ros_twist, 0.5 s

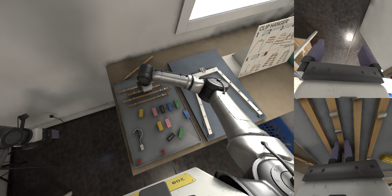R 505 -102 17, 0 0 -100, -100 -2 0, 11. L 386 471 51, 0 0 -100, 0 -100 0, 94. Base. Head -18 69. Camera 213 -17 641, 35 -11 -93, -31 -95 0

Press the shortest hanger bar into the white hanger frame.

right_twist: {linear: {x: 0.000, y: -0.010, z: 0.053}, angular: {x: 0.00, y: 0.00, z: 0.00}}
right_gripper: {position: 0.000}
left_twist: {linear: {x: 0.000, y: 0.000, z: 0.000}, angular: {x: 0.00, y: 0.00, z: 0.00}}
left_gripper: {position: 0.094}
cmd_vel: {linear: {x: 0.000, y: 0.000}, angular: {z: 0.000}}
head: {pan: 0.00, tilt: 0.00}
